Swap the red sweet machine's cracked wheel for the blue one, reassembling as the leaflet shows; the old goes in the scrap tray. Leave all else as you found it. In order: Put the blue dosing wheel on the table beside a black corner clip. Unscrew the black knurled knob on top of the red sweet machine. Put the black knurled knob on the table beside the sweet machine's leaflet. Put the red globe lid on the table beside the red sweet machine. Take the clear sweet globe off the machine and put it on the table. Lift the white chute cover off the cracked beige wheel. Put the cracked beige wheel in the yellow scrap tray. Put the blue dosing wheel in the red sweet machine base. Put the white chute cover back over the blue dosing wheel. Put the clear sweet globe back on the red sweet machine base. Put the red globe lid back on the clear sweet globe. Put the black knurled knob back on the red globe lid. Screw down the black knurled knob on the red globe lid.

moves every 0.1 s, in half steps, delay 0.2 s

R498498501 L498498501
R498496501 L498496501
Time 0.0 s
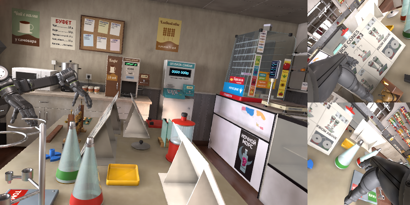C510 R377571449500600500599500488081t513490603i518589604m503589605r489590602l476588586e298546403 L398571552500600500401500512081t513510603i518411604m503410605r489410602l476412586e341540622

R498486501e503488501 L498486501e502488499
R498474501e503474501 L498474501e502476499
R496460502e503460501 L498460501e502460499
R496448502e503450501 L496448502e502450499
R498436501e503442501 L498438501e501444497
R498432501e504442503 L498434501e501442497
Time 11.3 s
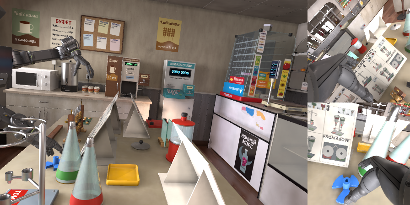C510 R396612472506586550599500488078t513493604i520582606m505585605r492533556l482533550e319534418 L398526552500600500401500512081t513510603i518411604m503410605r489410602l476412586e341495623

R499536521t500505500i500496500m500495500
R499518512t500505500i500496500m500495500
Rt500506500i500499500m500498500
R498500501500500500500t501518498i500493499m500493499r500501498l500500498
R498500501t500502500i500499500m500498500r500501500l500500499
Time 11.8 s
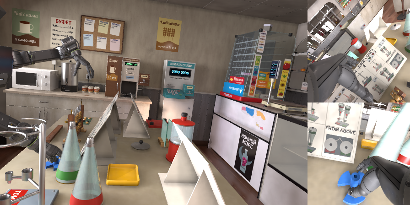C510 R396620477506586550599499488051t513508605i520570605m505572605r492533556l482533550e320541421 L398526552500600500401500512081t513510603i518411604m503410605r489410602l476412586e341495623

Rt500496500
Rr500500501l500500501
Rt500505500i500494500m500495500
Rt500512500i500488500m500489500
Rt500512500i500488500m500488500
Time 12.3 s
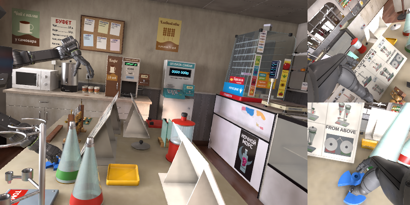C510 R397620477506586550599500488046t513511604i520569605m505569605r492534556l482533550e320541422 L398526552500600500401500512081t513510603i518411604m503410605r489410602l476412586e341495623

Rt500511500i500487500m500488500
Rt500509500i500494500m500489500
Rt500498500i500498500m500495500
Rt500503499i500496499m500499499
Rt501511496i499492497m500497497r500500498l501500498
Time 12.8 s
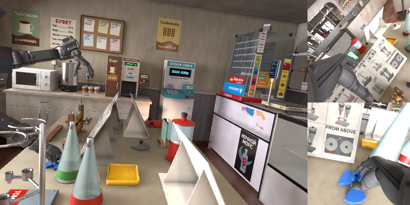C510 R397620477506586550599500488018t513523605i520555606m505554606r492534556l482533550e320541422 L398526552500600500401500512081t513510603i518411604m503410605r489410602l476412586e341495623

R498494501t501516495i499492497m500496497
R497482499r500500497
R497468499i499491498m500495499l501500498
R497452499t502514496m500494498r500500498
R498444501i498490497r500500498l500500498
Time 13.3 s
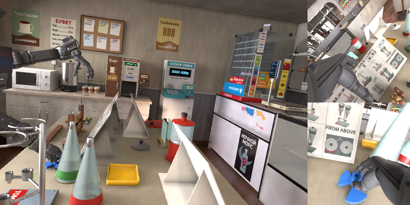C510 R397619477506586550599500488017t512525604i520554605m505553605r492534553l482533548e320540421 L398526552500600500401500512081t513510603i518411604m503410605r489410602l476412586e341495623

R498444501t503515496i498490497r500500498l500500498e508450489
R496456502t503517495i498489496m499492497r500500498e511458495
Rt504519494i498488496r500500498l500501498e508472498
Rm499492497r500500498
R498496501r500501498
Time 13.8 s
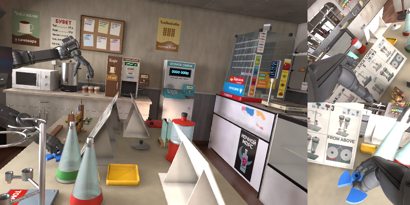C510 R396609477507586550599499488016t512524604i521553606m505553605r492534550l482533545e320531418 L398526552500600500401500512081t513510603i518411604m503410605r489410602l476412586e341495623

Rl500501499
hold
R496486502
R491464504498502501500t504519493r499501499l500501499
R488432508498506501500
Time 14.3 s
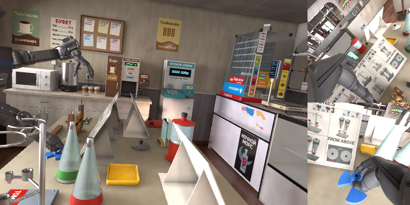C510 R396608477506586550599500488016t512524604i521553606m505553605r492535548l482535543e321530418 L398526552500600500401500512081t513510603i518411604m503410605r489410602l476412586e341495623

R484400512500512500500
R482376513500516500500
R484362512500518500500
R487356510501520502500
R494354507501520502500e489430492
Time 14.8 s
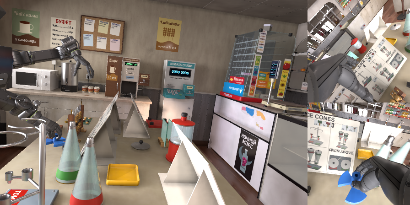C510 R394586479511587548598499479016t513525604i521553606m505553605r491536547l482535543e317520413 L398526552500600500401500512081t513510603i518411604m503410605r489410602l476412586e341495623

R499354503501520502500e491428495
R502354495500518500500e491428500
R503358492500514500500e489434501
R507370490500508500500e490444502
R509390491500504500500e493456503
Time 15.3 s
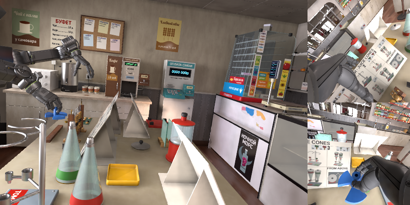C510 R394555479518587547594500465016t513525604i521553606m505553605r491536547l482535543e314505411 L398526552500600500401500512081t513510603i518411604m503410605r489410602l476412586e341495623

R509416491e495466504
R506444495e497476504
hold
R500488500
hold
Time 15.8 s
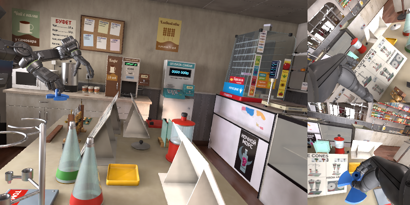C510 R396538477518587546593500464016t513525604i521553606m505553605r491536547l482535543e312498411 L398526552500600500401500512081t513510603i518411604m503410605r489410602l476412586e341495623

hold
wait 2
B497502498
B494505495
Rt503518494i497487495r500501499 B491507492
B488509490
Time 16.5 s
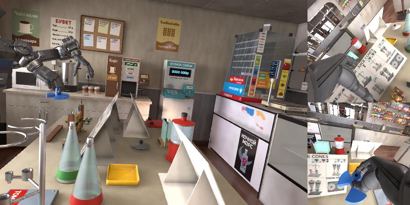C510 R395538477518587546593500463016t513525604i521553606m505553605r491536547l482535543e310498412 L397526552500600500401500512081t513510603i518411604m503410605r489410602l476412586e340495623

B485512487
B483515484
B480517482
B476519480
B474521477
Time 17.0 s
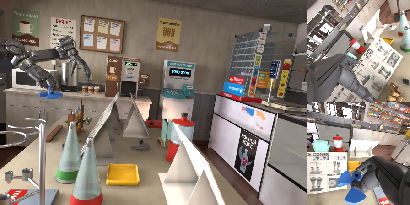C510 R386538478521587545591500459016t513525604i519553606m505552605r491536547l482535542e296498418 L391526553500600500401500517081t513510603i518411604m503410605r489410602l476412586e338495627

B471524475
B468526473
B466528470
B464531468
B462533466
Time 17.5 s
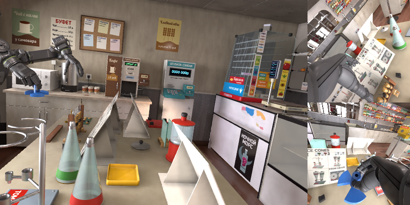C510 R367538481525587543587500450016t513525604i519553606m505552605r491536547l482535542e271498430 L379526555500600500404500526081t513510603i518411604m503410605r489410602l476412586e333495634

B460534464
B457536462
B455538460
B454539459
B452541458
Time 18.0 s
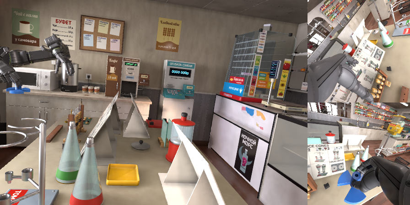C510 R340538488531587539579500439016t513525604i519553606m505552605r491536547l482535542e237498452 L363526560500600500408500539081t513510603i518411604m503410605r489410602l476412586e328495645

B450542456
B449544454
B448545454
B447546453
B446546452
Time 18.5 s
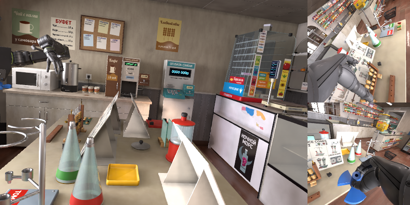C510 R309538503537587534568500426016t513525604i519553606m505552605r491536547l482535542e201498485 L344526569500600500416500554081t513510603i518411604m503410605r489410602l476412586e323495659

Rt501518494i499487496 B445547451
B445548450
B444549450
B444549450
B444549449
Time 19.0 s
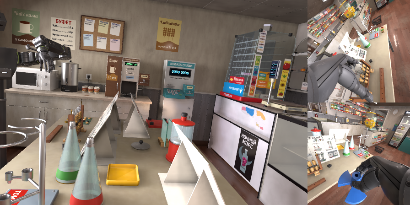C510 R278538524543587526552500415016t512525604i520553606m505553605r491536547l482535542e168498527 L324526583500600500428500569081t513510603i518411604m503410605r489410602l476412586e321495675

B444549449
B443549450
Rt504518494 B444548450
B445548450
B445547451
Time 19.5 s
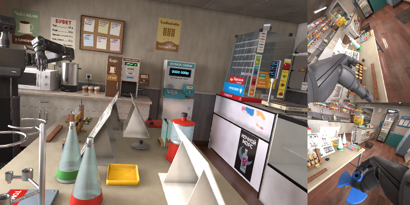C510 R251538552547587517535500406016t512525604i520553606m505553605r491536547l482535542e144498577 L308526601500600500442500582081t513510603i518411604m503410605r489410602l476412586e323495692

B445547452
B447546453
B448545453
B449544454
B450543456
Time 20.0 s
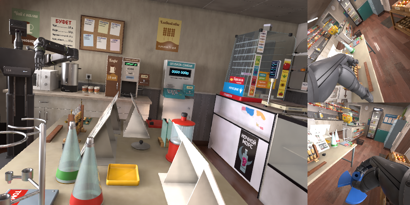C510 R230538584549587508517500401016t512524604i520553606m505553605r491536547l482535542e130498627 L295526621500600500459500591081t513510603i518411604m503410605r489410602l476412586e327495708

B452541457
B454539459
B455538460
B457537462
B459535464
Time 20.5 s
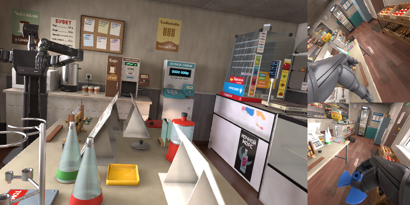C510 R216538618550587499499500400016t512524604i520553606m505553605r491536547l482535542e125498673 L287526643500600500476500597081t513510603i518411604m503410605r489410602l476412586e333495721

B461532466
B463530468
Rt505518494i497487495 B466529470
B468527472
B471524474
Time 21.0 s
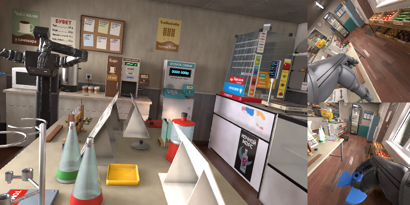C510 R211538641549587493487500401016t512524604i520553606m505553605r491536547l482535542e127498710 L284526657500600500488500599081t513510603i518411604m503410605r489410602l476412586e339495730

B474522476
Rt501519494 B476520479
B479517482
B482514484
B485512487
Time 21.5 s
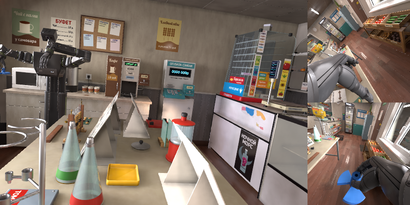C510 R208538661548587488477500403016t514524604i519553606m505552605r491536547l482535542e131498734 L283526670500600500497500600081t513510603i518411604m503410605r489410602l476412586e344495736

B487510489
B490508492
B494505495
hold
B499501499
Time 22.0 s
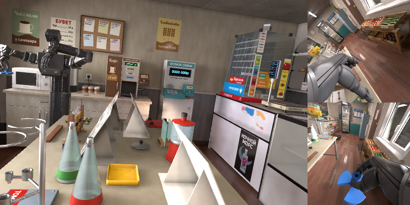C510 R208538668548587487474500404016t513524604i519553606m505552605r491536547l482535542e134498745 L283526674500600500501500600081t513510603i518411604m503410605r489410602l476412586e346495738

B500503500
B501507501
B501510502
B501513503
B502516504
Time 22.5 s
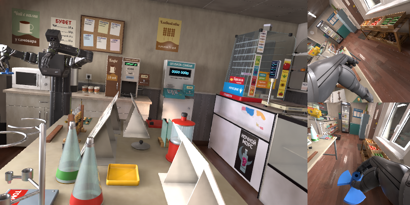C510 R209538668548587487474500404016t513524604i519553606m505552605r491536547l482535542e136498745 L284526674500600500501500600081t513510603i518411604m503410605r489410602l476412586e349495738

Rt501519494 B503519504
B503522505
B503526506
B503529506
B503531507
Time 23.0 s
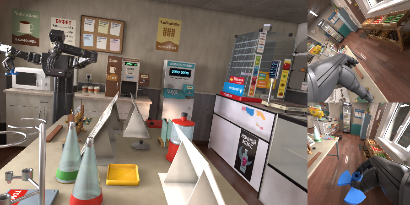C510 R224538666549587488475500403016t512524604i519553605m505552605r491536547l482535542e149498741 L299526673500600500499500600081t513510603i518411604m503410605r489410602l476412586e362495739

B503534508
B504537508
B505540508
B505543509
B505545510
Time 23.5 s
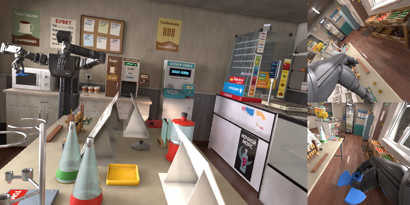C510 R245538664549587489478500402016t512524604i519553605m505552605r491536547l482535542e170498736 L319526673500600500497500600081t513510603i518411604m503410605r489410602l476412586e383495740

B505547511
B505550511
B505553511
B505555512
B506556513
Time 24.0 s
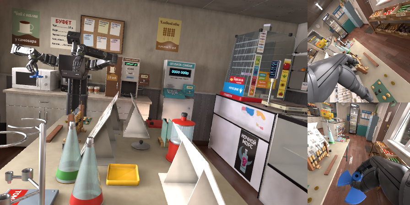C510 R277538661549587491482500402016t512524604i519553605m505552605r491536547l482535542e200498730 L351526673500600500493500600081t513510603i518411604m503410605r489410602l476412586e413495743

B506558513
B506561513
B507562513
B507564514
B507565514
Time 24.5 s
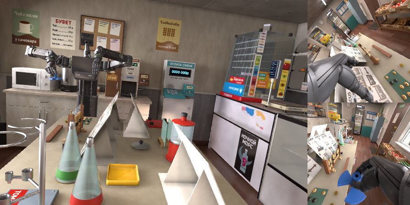C510 R317538659550587493487500401016t512524604i519553605m505552605r491536547l482535542e237498725 L390526675500600500488500599081t513510603i518411604m503410605r489410602l476412586e449495748

B507567514
B507568515
B506569515
B507570515
B507571516
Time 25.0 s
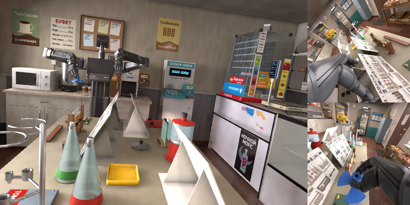C510 R362538660550587496492500400016t512524604i519553605m505552605r491536547l482535542e279498721 L435526680500600500482500598081t513510603i518411604m503410605r489410602l476412586e489495756

B507571516
B507572516
Ri499488496 B508572516
B508572515
B507573515
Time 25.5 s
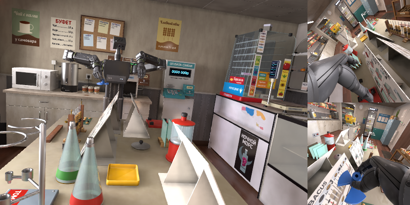C510 R411538663550587499498500400016t512524604i519553605m505552605r491536547l482535542e325498719 L482526688500600500476500597081t513510603i518411604m503410605r489410602l476412586e532495767

B507573516
B507573516
B507572516
B507571516
B507571516
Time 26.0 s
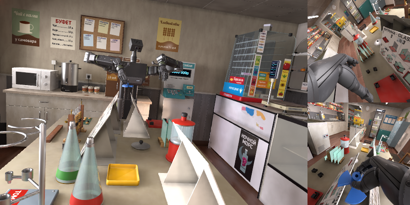C510 R460538670550587502504500400016t512524604i520553606m505552605r491536547l482535542e370498721 L529526699500600500470500596081t513510603i518411604m503410605r489410602l476412586e575495781

B507571515
B507570515
B507568515
B507567515
B507566514
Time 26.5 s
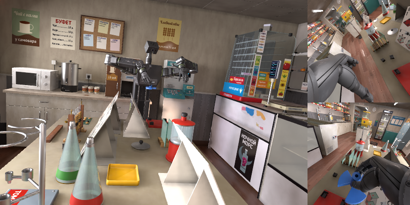C510 R507538679550587505510500401016t512524604i520553606m505552605r491536547l482535542e414498724 L575526712500600500465500594081t513510603i518411604m503410605r489410602l476412586e615495797

B507564514
B507563514
B506561513
B506559512
B506558513
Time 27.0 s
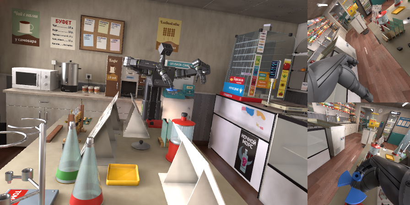C510 R550538690549587508516500401016t512524604i520553606m505552605r491536547l482535542e454498730 L615526727500600500460500592081t513510603i518411604m503410605r489410602l476412586e650495813

B506556512
B505553512
B505551511
B505549511
Rt504519494 B505546510
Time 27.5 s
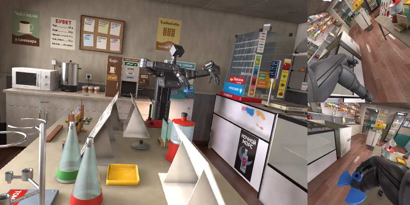C510 R586538702549587510520500402016t512524604i520553606m505552605r491536547l482535542e488498737 L650526741500600500455500590081t513510603i518411604m503410605r489410602l476412586e680495829

B505543509
B505541509
B504539509
B504536508
B504533507
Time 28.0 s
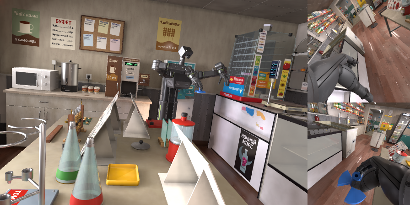C510 R615538712548587512524500403016t513524604i520553606m505552605r491536547l482535542e514498743 L677526754500600500452500588081t513510603i518411604m503410605r489410602l476412586e703495842

B503530506
B502526505
B503523505
B503521505
B502518504
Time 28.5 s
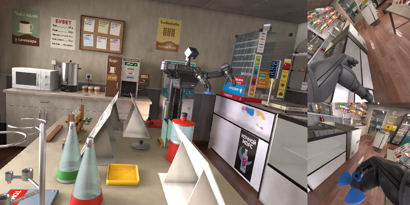C510 R634538719548587513526500404016t513524604i520553606m505552605r491536547l482535542e532498748 L695526763500600500450500587081t513510603i518411604m503410605r489410602l476412586e718495851

B501514503
B501511502
B501508502
B501505501
hold
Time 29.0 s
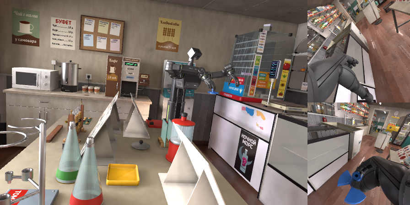C510 R643538723548587514528500404016t513524604i520553606m505552605r491536547l482535542e540498750 L704526768500600500449500586081t513510603i518411604m503410605r489410602l476412586e725495856

hold
hold
hold
hold
hold
